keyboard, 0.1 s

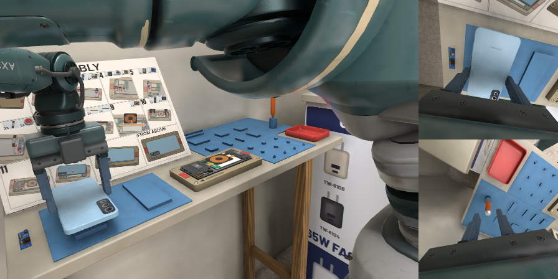R 209 118 909, 0 100 0, -21 0 -98, 36. L -239 226 416, 0 100 0, 80 0 59, 79. Base. Camera 271, -2 31 95, 100 6 0

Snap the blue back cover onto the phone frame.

L> d7 r2 w4 e3 x8
